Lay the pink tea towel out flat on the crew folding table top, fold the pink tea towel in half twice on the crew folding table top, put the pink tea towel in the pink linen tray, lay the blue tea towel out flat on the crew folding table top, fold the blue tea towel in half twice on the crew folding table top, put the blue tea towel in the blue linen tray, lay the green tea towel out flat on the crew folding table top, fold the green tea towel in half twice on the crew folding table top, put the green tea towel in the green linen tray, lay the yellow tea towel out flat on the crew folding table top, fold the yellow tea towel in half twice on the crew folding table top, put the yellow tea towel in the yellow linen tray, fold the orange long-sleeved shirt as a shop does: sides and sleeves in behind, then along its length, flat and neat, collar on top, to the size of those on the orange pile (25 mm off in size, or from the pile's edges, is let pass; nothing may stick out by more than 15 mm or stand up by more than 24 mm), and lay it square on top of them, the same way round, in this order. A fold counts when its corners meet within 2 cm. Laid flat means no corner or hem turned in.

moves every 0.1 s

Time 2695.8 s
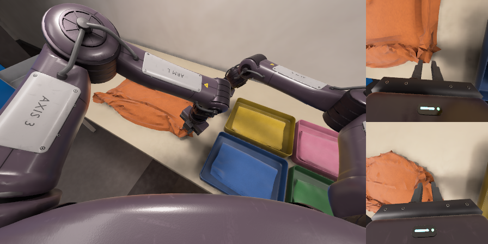C555 R540628388475588540585540466022e600556299 L504628333476596515568528432022e460525308 E500555

R504467501491510492500 L495468501492505488500
R504466501490511492500 L494466500491505488500
R504467501491511492500 L494467500491505489500
R504470500492509493500e470474515 L495471499493505490500e470489495
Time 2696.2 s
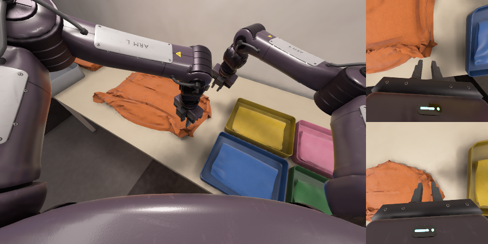C555 R543614389491595531582525448022e591547305 L503614334494600504565507424022e443518307 E500555

R503479499494506495500e475477511 L497479498495503492500e479492496
R502487498497504497500e483486507 L498487498497502495500
R501494498498502498500
hold
